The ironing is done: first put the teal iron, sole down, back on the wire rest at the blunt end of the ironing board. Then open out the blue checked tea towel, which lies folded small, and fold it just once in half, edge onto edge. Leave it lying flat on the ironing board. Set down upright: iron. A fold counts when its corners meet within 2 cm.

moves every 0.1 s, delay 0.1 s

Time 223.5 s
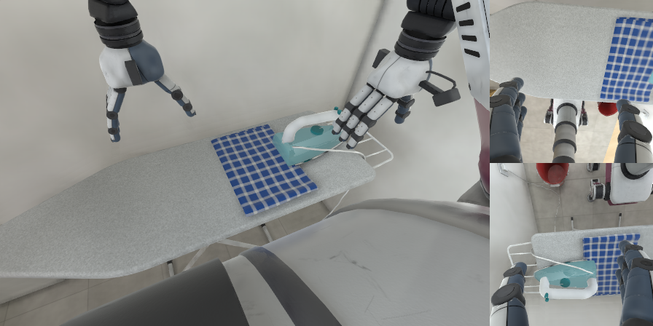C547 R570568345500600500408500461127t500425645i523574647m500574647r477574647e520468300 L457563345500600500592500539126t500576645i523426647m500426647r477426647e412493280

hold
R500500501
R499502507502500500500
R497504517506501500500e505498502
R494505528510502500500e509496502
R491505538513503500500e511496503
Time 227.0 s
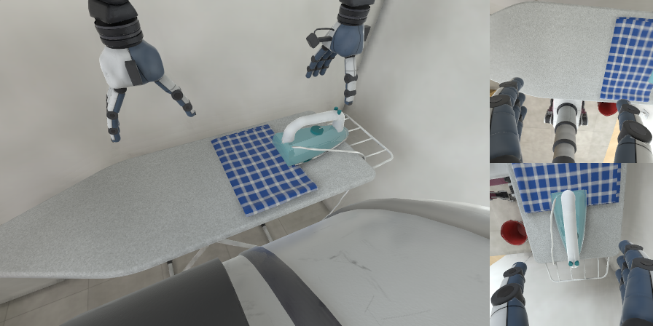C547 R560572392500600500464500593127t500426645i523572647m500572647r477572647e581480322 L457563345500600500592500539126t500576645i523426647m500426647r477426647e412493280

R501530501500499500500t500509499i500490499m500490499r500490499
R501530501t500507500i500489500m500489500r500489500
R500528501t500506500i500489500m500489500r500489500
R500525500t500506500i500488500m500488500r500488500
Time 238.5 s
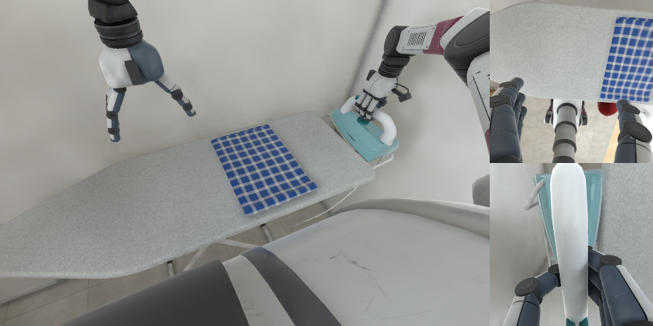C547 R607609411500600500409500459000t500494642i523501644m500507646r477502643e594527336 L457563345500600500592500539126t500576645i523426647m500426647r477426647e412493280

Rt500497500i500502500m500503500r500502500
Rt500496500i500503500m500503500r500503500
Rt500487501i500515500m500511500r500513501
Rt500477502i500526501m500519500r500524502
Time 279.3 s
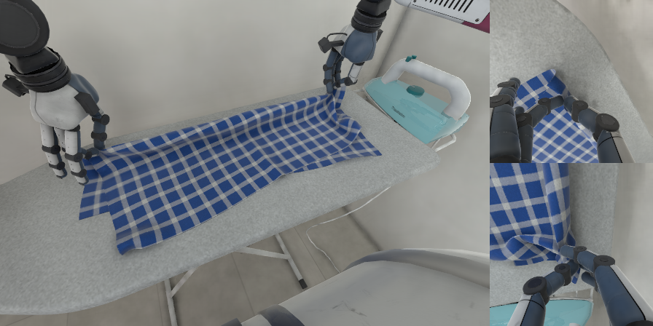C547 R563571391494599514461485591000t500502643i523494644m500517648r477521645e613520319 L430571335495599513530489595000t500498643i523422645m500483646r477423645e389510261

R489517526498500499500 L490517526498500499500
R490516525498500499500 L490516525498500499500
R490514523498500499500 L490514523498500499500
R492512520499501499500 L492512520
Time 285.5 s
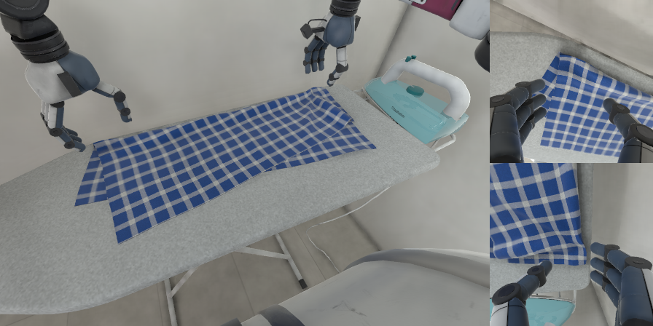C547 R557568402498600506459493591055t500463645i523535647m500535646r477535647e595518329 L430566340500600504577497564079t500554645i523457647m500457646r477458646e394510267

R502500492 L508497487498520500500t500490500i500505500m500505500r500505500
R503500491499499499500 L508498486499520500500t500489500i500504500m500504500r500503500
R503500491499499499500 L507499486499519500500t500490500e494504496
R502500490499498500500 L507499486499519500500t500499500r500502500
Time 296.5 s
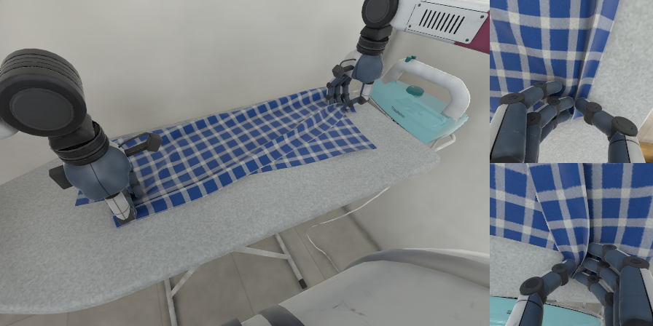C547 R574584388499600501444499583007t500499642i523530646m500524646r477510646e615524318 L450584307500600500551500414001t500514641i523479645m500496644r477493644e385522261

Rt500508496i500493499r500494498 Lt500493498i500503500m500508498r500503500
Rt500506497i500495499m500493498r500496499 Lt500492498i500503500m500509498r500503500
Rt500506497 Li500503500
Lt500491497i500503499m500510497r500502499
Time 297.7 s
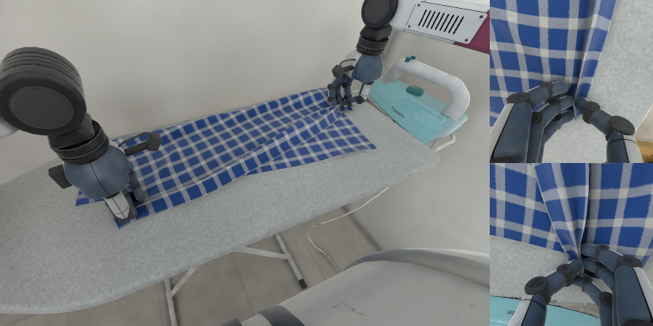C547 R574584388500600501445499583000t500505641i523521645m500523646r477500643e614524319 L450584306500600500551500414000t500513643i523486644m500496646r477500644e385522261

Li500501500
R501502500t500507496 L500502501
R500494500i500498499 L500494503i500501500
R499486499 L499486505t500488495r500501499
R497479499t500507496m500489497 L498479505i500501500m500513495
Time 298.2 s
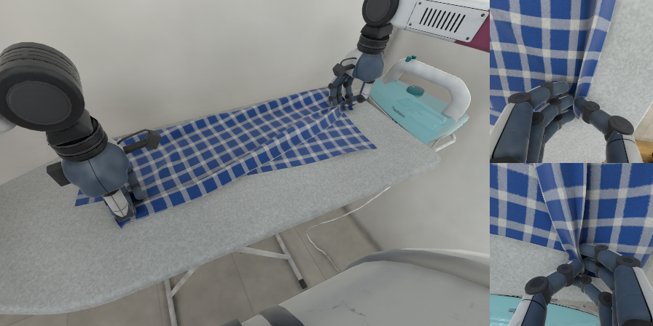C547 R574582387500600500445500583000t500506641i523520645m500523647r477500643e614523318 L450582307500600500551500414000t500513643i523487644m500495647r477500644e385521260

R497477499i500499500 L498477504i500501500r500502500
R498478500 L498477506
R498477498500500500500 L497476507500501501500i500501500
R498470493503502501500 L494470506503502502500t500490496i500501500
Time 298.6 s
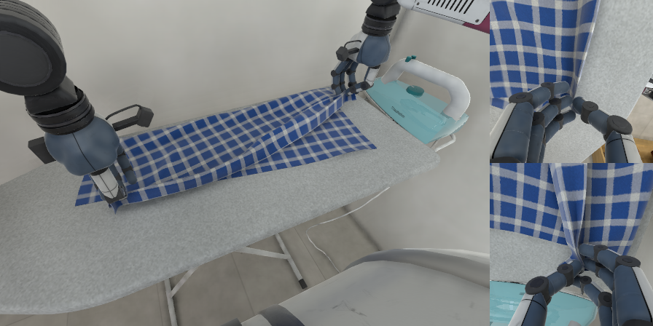C547 R573573387500600501445499583000t500506641i523519645m500523647r477500643e614520318 L449572309500600500551500414000t500511643i523488644m500494648r477501644e386517260

R498463487505504502500 L491463505506503503500
R499457484507506504500e515495486 L489457505507504504500t500490496i500501500r500501500
R499455484507506504500e514496486 L489455506507505504500i500501500
R499455484507506504500 L489454507507505504500e500481491
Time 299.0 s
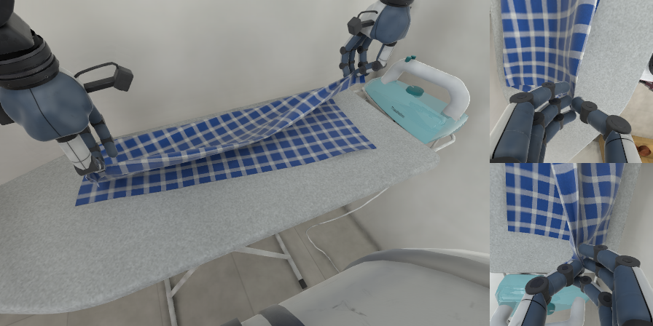C547 R572556382496599509450490586000t500506641i523519645m500523647r477500643e618517314 L445556312495600508547509412000t500509642i523489644m500494649r477502644e386509258

R498454483507506504500 L488453506508504504500t500490496i500501500r500501499e500483491
R498453483507506504500 L488453505508504504500i500501500e501481490
R500452483507506504500 L490452504509504505500r500501499e504471485
R501452484508504505500 L494451500510504505500i500501500r500501500e505467481
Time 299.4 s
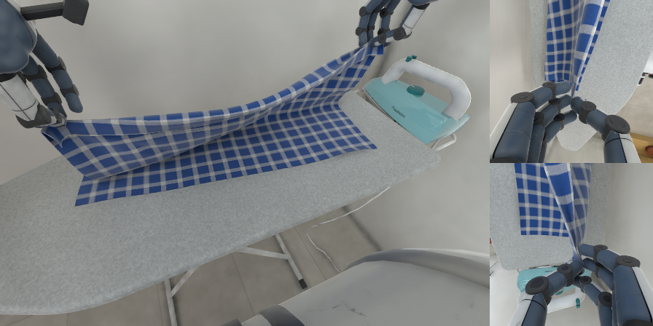C547 R572536375492597521459478588000t500506641i523519645m500523647r477500643e623514309 L440536314491598520540522411000t500508642i523490644m500493649r477503643e387500253

R502451485510503505500 L498449496511502505500
R503450485511502505500 L501449491512501505500i500501500
R505449486512500505500 L504449488513500506500t500493497i500501500r500501500
R506448487513500506500 L506449487513500506500
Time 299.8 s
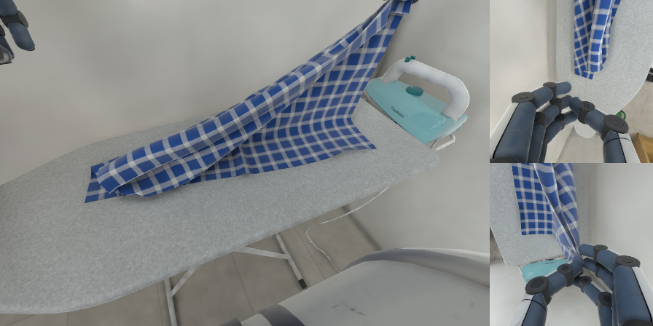C547 R573515369486592536464461585000t500506641i523519645m500523647r477500643e625511305 L439514313485592536535539415000t500505641i523491644m500495649r477504643e389488246

R505460490510500505500 L505460490510500505500i500501500
R502481495505500502500 L502481495m500510494
R499497500
hold
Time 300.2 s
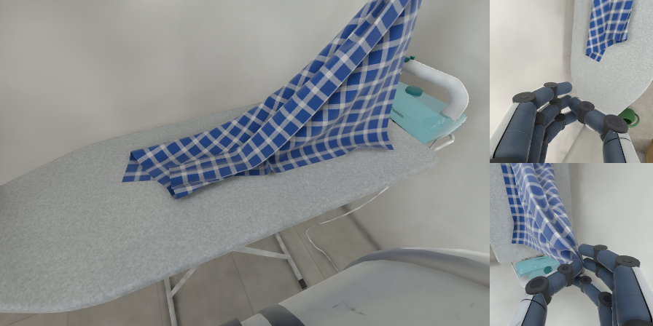C547 R574502366481587546466450580000t500506641i523519645m500523647r477500643e627508302 L441501309480586546533551420000t500504641i523492644m500494648r477504643e391480241

hold
L501499499
hold
hold
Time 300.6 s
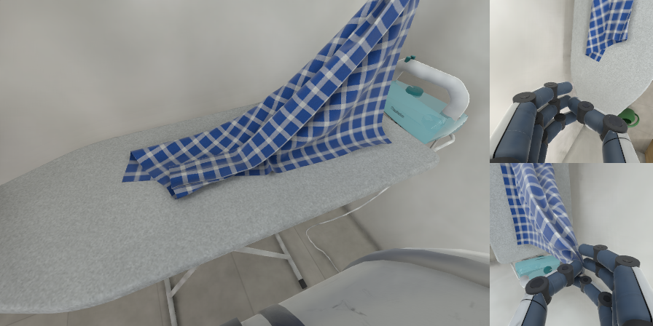C547 R574502366481586547466450580000t500506641i523519645m500523647r477500643e627508302 L441501309480586547533551420000t500504641i523492644m500493648r477504643e391480241

R500500500 L500500500
hold
hold
hold
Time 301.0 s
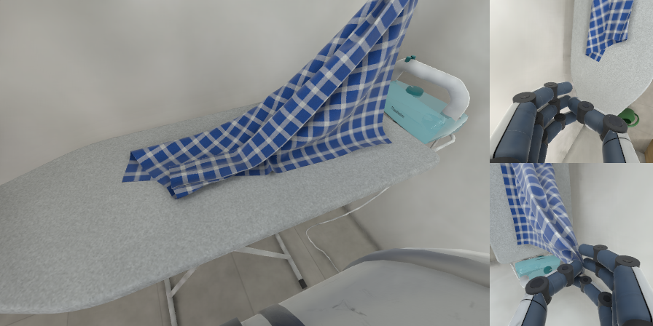C547 R574502366481587546466450580000t500506641i523519645m500523647r477500643e627508302 L441501309480586546533551420000t500504641i523492644m500493648r477504643e391480241

hold
hold
hold
hold
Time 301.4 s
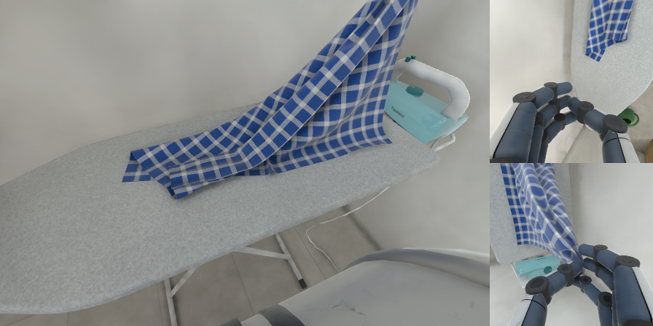C547 R574502366481587546466450580000t500506641i523519645m500523647r477500643e627508302 L441501309480586546533551420000t500504641i523492644m500493648r477504643e391480241

hold
hold
hold
hold
hold
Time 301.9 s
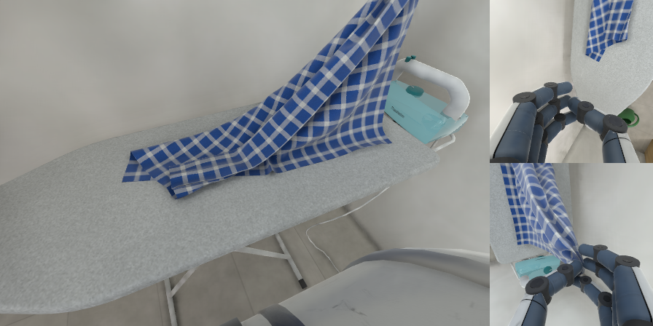C547 R574502366481587546466450580000t500506641i523519645m500523647r477500643e627508302 L441501309480586546533551420000t500504641i523492644m500493648r477504643e391480241

hold
R500503500 L504510504498500499500
R500506500499500500500 L508522508496500498500t500500499i500496501m500505496r500494502
R500509501498500499500 L512534512495500498500t500517503i500483503m500488499r500479504
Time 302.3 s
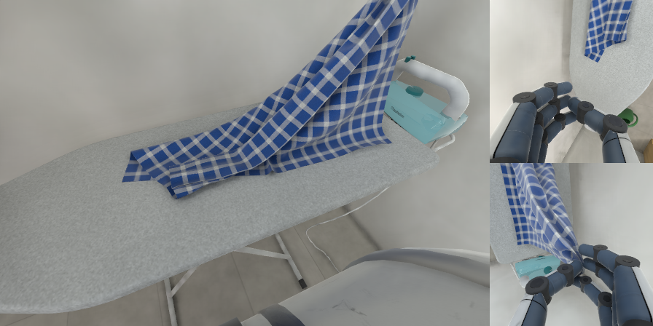C547 R574503366481587546466450580000t500506641i523519645m500523647r477500643e627509302 L442504310480587545533549419000t500504641i523492644m500493648r477504643e392481242

R499510501498500499500 L514540514494500497500t500528504i500472503m500477499r500465504
R499512499498500499500 L516544516493500496500t500533504m500472500r500464502
R500514499497500499500 L517545516492500496500t500526502i500483500m500476499
R500516500497500499500 L517546516492500496500m500486499r500486499
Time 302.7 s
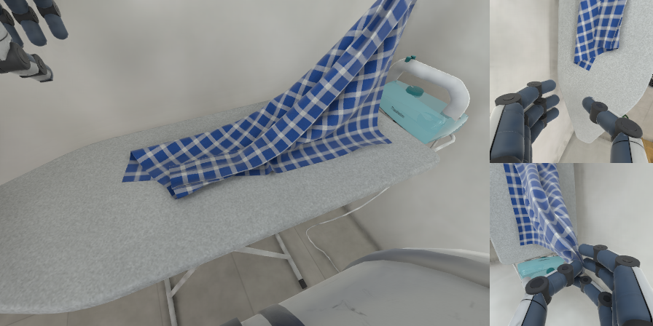C547 R574507366483588544466453581000t500506641i523519645m500523647r477500643e627510302 L448521316484592536535540415040t500529645i523467647m500471647r477470647e393485249

R500517501497500499500 L518546516493500496500
R500517500497500499500 L519546516493500497500i500498500
R500517500496500499500 L521545515494500497500
R500516500 L523544515495500497500e513522525
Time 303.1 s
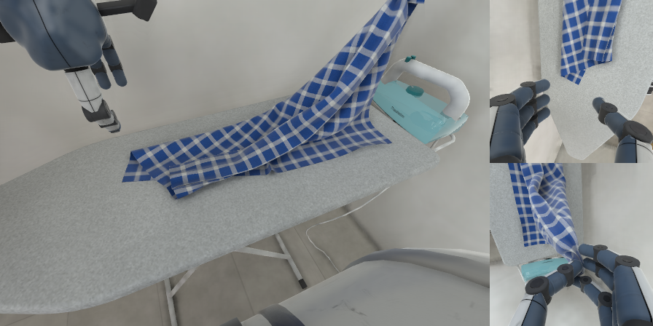C547 R574514366484590540465457583000t500506641i523519645m500523647r477500643e628512301 L456540323488596526537528411061t500540645i523462647m500461646r477461646e397492260

R499514500497500499500 L523544514495500497500e515525526
R500512500 L524542513496500498500
R500511501498500499500 L523539512496500498500
R500509500498500500500 L519531509497501498500
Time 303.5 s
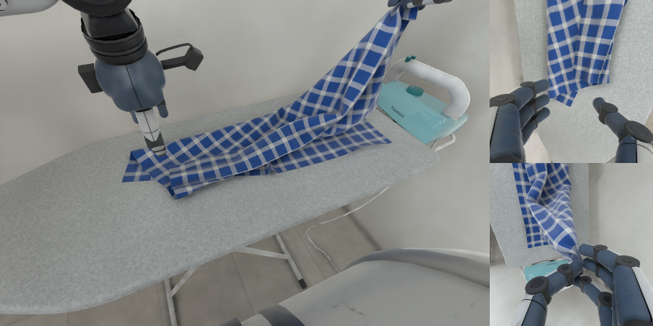C547 R574520365485592536465461585000t500506641i523519645m500523647r477500643e629514301 L466558328492598518538520410061t500540645i523461647m500461646r477461646e404502271

R499507500 L513523507
L507512504500500499500
L503504501
hold
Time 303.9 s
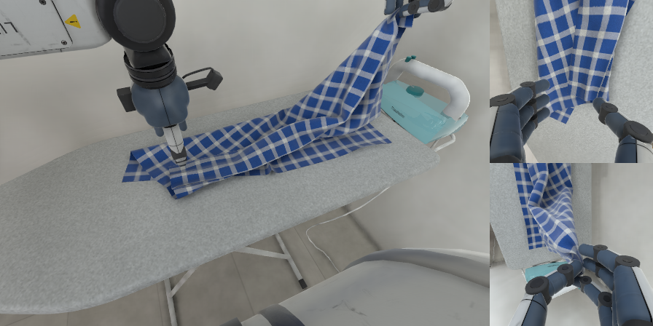C547 R573523366485593535465462586000t500506641i523519645m500523647r477500643e629515301 L471566331493598516538517409061t500540645i523461647m500461646r477461646e409507276

hold
hold
hold
R500500500500500499500
hold
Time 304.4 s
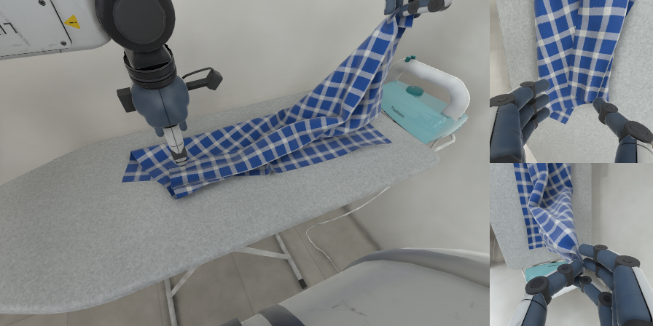C547 R573523366485593535465462586000t500506641i523519645m500523647r477500643e629515301 L471566331493598516538517409061t500540645i523461647m500461646r477461646e409507276

hold
L502509503502500501500
L503518505504500502500
L503523505504500502500
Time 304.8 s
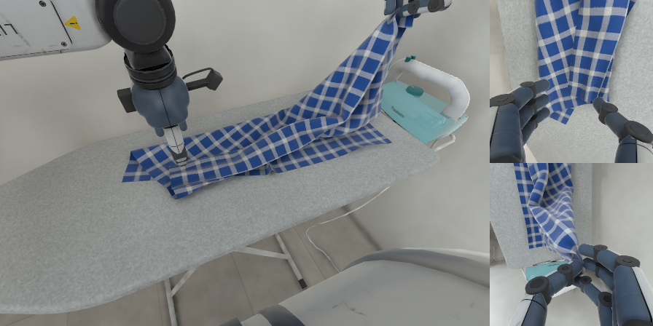C547 R573523366486593535464463586000t500506641i523519645m500523647r477500643e629515301 L471568331493598517538519409061t500540645i523461647m500461646r477461646e409507276

R500500500 L503522504504500502500
L502519502
L501516501
L500514500
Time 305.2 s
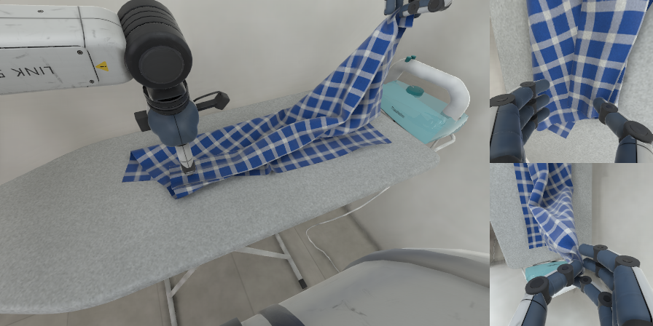C547 R573523366486593535464463586000t500506641i523519645m500523647r477500643e629515301 L472577333490597522538524411061t500540645i523461647m500461646r477461646e410511278

L499513500
L500507500
L500502500
hold
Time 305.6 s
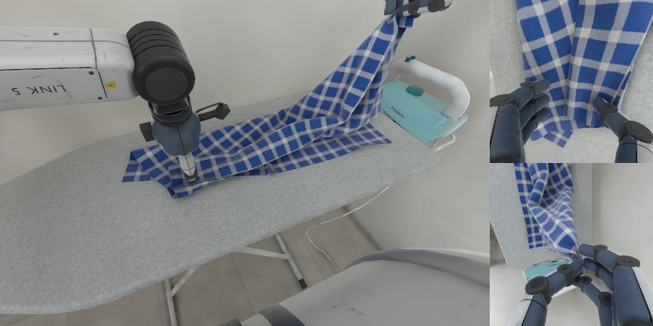C547 R573523366486593535464463586000t500506641i523519645m500523647r477500643e629515301 L472581333490597522538524411061t500540645i523461647m500461646r477461646e410513279

hold
L500501499
L501501494
L502502488t500502500
L502502485
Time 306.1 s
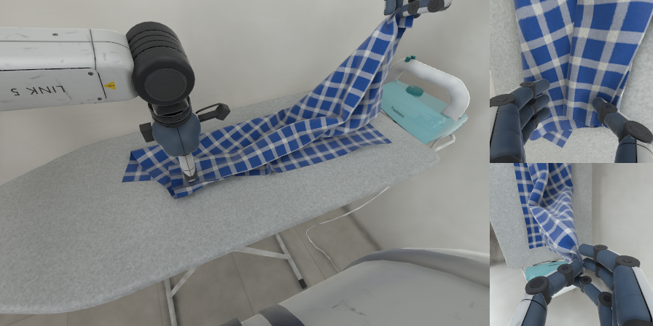C547 R573523366486593535464463586000t500506641i523519645m500523647r477500643e629515301 L472581332491597522538524411060t500539645i523461647m500461646r477461646e410513279

L502502484t500504500
L502502484t500505501
L503502483t500506501
L503503483
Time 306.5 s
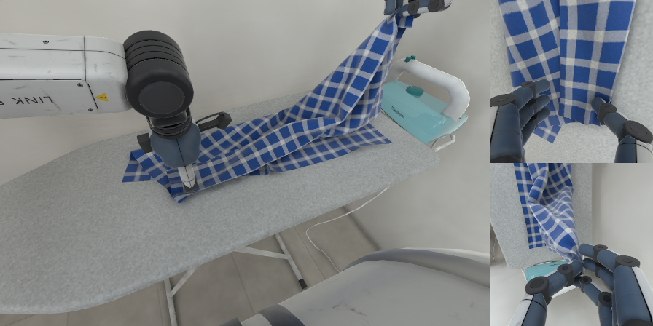C547 R573523366486593535464463586000t500506641i523519645m500523647r477500643e629515301 L473582326491597522538524411058t500537644i523461647m500461646r477461646e408512277

L502504484t500508501
L502505484t500509501
L502505483t500510501
L502505482t500512501
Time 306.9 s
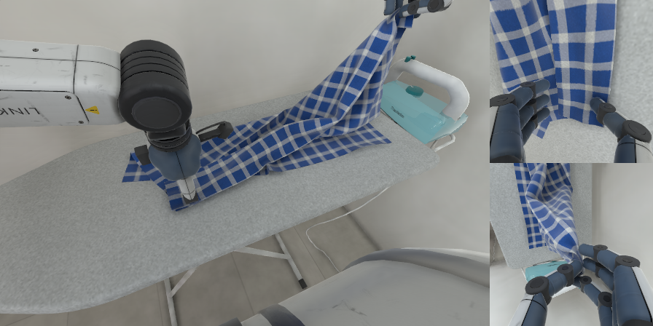C547 R573523366486593535464463586000t500506641i523519645m500523647r477500643e629515301 L474582320491597522538524411056t500535644i523461647m500461646r477461646e407511276

L502505482t500514501
L502505482t500516501
L503505482t500517501
L503505482t500519501
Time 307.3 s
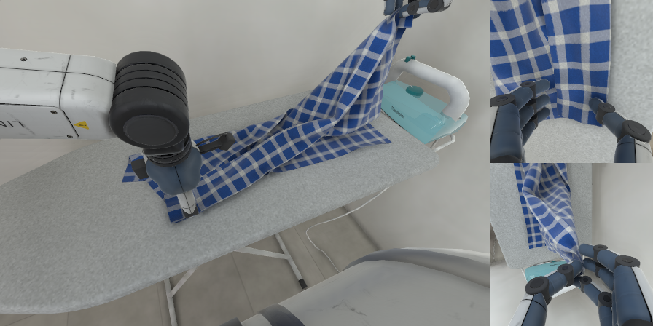C547 R573523366486593535464463586000t500506641i523519645m500523647r477500643e629515301 L475582313491597522538524411055t500534644i523461647m500461646r477461646e406510276

L502505483t500520501
L501505489t500521501
L500505494t500521501
Lt500522501
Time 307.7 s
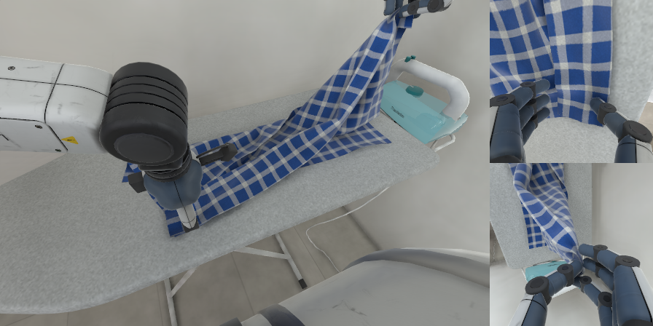C547 R573523366486593535464463586000t500506641i523519645m500523647r477500643e629515301 L476582308491597522538524411057t500536644i523461647m500461646r477461646e406509275

hold
Lt500522500
Lt500522500
hold
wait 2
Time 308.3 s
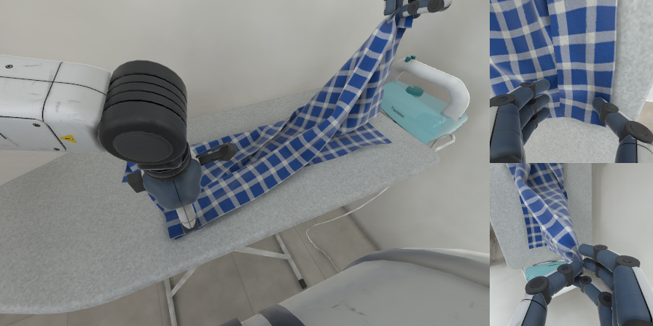C547 R573523366486593535464463586000t500506641i523519645m500523647r477500643e629515301 L476581308491597522538523411061t500540645i523461647m500461646r477461646e406509275

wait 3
L500499497t500505501i500505500m500505500r500505500
L500492497t500499501
L499487500498500499500t500495500i500505500m500505500r500505500
L498487503493500497500t500490499i500504500m500504500r500504500
L497492505489501496500t500497499
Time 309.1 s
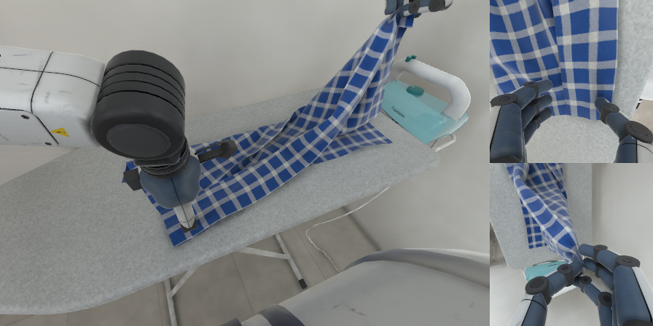C547 R574522365486593535464463586000t500506641i523519645m500523647r477500643e629515301 L476578307491598520538522410059t500542646i523465647m500465646r477465646e405507274

L497497506488501495500t500498500
L498500504489500495500t500497500i500502500
L498500503492500497500t500490498i500505499m500504499r500504499
L499500502495500498500t500498500i500501500m500501500r500501500
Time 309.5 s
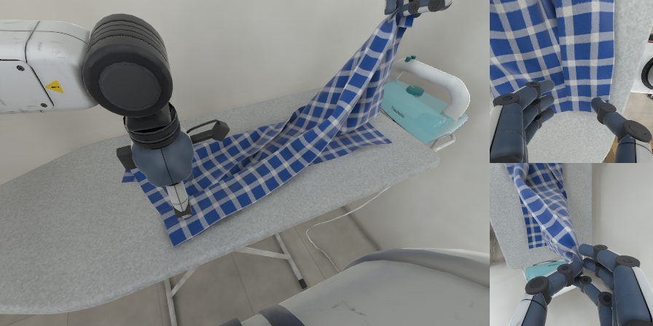C547 R574522366486593535464462586000t500506641i523519645m500523647r477500643e629515301 L475576309498600504538505408052t500537645i523468647m500468647r477468646e404510274

Lt500493499i500503500m500504500r500504500
L500501500500500500500t500501501i500498501m500498501r500498501
Li500498500
Lm500498500
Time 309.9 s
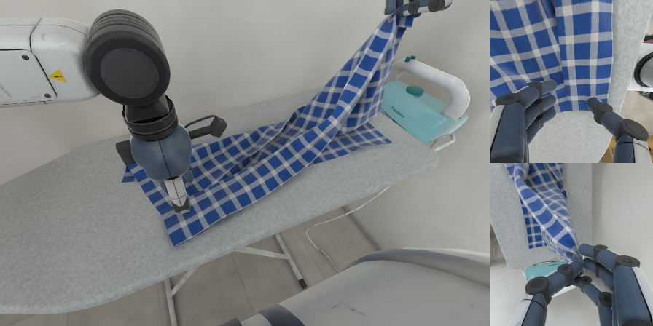C547 R573523366486593535464462586000t500506641i523519645m500523647r477500643e629515301 L475576309500600500538500408043t500531644i523471647m500470646r477470646e404511274

L500502500500498500500r500499500
L501505499500494500500t500501500
L502509499500492500500
L502512499500491500500
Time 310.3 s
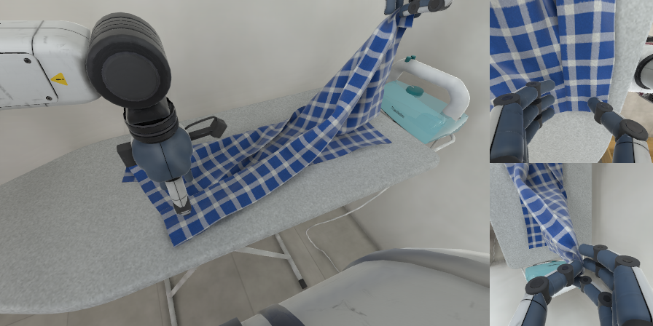C547 R573523366486593535464462586000t500506641i523519645m500523647r477500643e629515301 L475577309500600501542501409047t500533645i523468647m500468647r477468647e404511274

L501514499500492500500
L501515499500495500500
L501511499
hold
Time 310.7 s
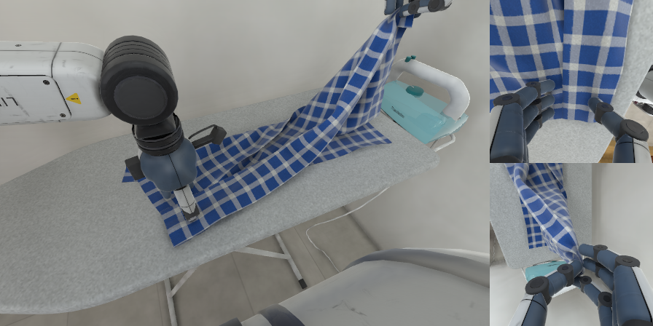C547 R573523366486593535464463586000t500506641i523519645m500523647r477500643e629515301 L475583309499600500551501414047t500533645i523468647m500468647r477468647e404513275

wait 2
L500502500t500501500
L500503500
L499503500500500500500
hold
Lt500502501
